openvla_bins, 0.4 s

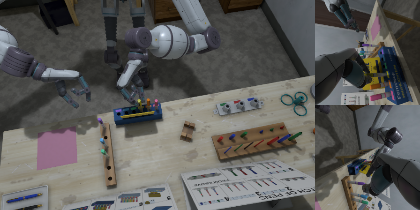R -302 -18 898, 37 85 38, 85 -48 23, 16, tips 21 32 153, 23 84 155, 9 54 93. L -79 -17 947, 43 82 37, 78 -55 31, 0, tips 22 -44 153, 24 -72 154, 9 -56 79. Base. Camera 987, 1 -44 -90

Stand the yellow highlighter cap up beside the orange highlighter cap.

128 128 128 128 128 128 36 128 128 128 128 128 128 128 128 128 129 135 141 128 125 129 0 128 128 128 128 128 128 128 128 128 128 128 128
